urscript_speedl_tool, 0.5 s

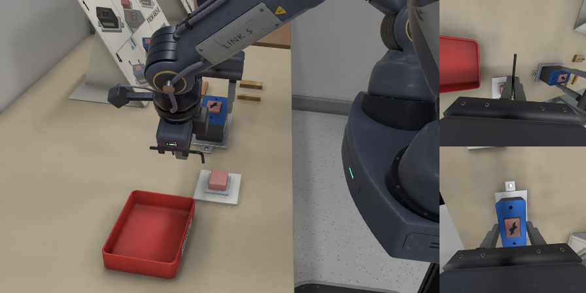R 14 455 863, 0 100 0, -99 0 12, 57. L -39 433 649, 4 91 42, 11 -42 90, 4. Base. Camera 521, 3 54 84, 100 -6 0

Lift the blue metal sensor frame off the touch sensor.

speedl(in_tool([0.001, 0.000, -0.025, 0.00, 0.00, 0.00]), a=5) # right
rq_move(135) # right
speedl(in_tool([0.000, 0.000, 0.000, 0.00, 0.00, 0.00]), a=5) # left
rq_move(255) # left
set_base([0.000, 0.000, 0.000])
